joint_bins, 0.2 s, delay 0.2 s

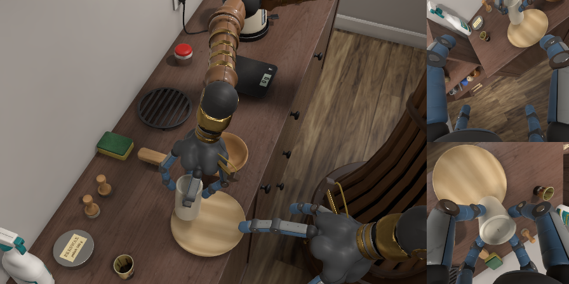R joints 27 79 -84 92 64 -83 92, 808 -28 970, 33 8 -94, 84 -47 25, 64, tips 0 -45 178, 40 0 178, -1 40 178, -43 0 178. L joints 62 59 -56 118 72 -89 89, 718 281 1121, 52 -43 -74, -65 -76 0, 195, tips 0 110 179, 110 0 179, 0 -110 179, -110 0 179. Torso joints 306. Camera 996 584 1981, -24 -57 -79, -92 39 0

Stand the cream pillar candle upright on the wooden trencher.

124 129 128 128 132 125 129 65 128 128 128 128 128 128 128 128 128 128 128 128 128 129 129 128 129 128 129 255 128 128 128 128 128 128 128 128 128 128 128 128 126
